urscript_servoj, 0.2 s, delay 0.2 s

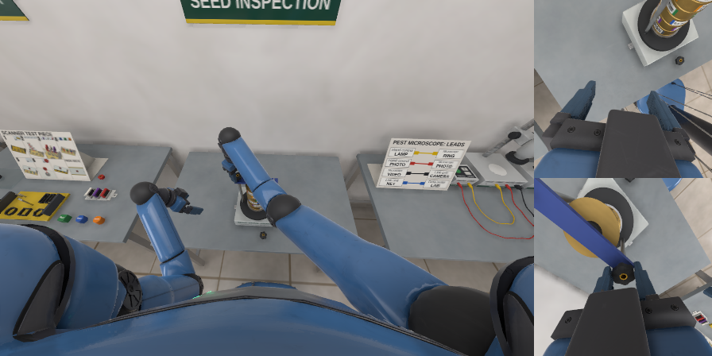R joints -38 50 52 0 -103 163, 570 165 1074, 0 0 -100, -82 57 0, 39. L joints 33 2 119 25 -111 -60, 440 347 1035, 33 -26 -91, -61 -79 0, 94. Torso joints 803. Base. Camera 102 4 1719, 58 4 -81, 6 -100 0
servoj([-0.6581, 0.8773, 0.9154, 0.0052, -1.7917, 2.8374]) # right
rq_move(149) # right
servoj([0.5828, 0.0425, 2.0696, 0.4388, -1.9336, -1.0435]) # left
rq_move(0) # left
set_torso([0.803])
set_base([0.000, 0.000, 0.0000])

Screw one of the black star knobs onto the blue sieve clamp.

servoj([-0.6576, 0.8804, 0.9099, 0.0047, -1.7890, 2.8367]) # right
rq_move(108) # right
servoj([0.5831, 0.0419, 2.0707, 0.4390, -1.9339, -1.0435]) # left
set_base([0.000, 0.000, 0.0002])
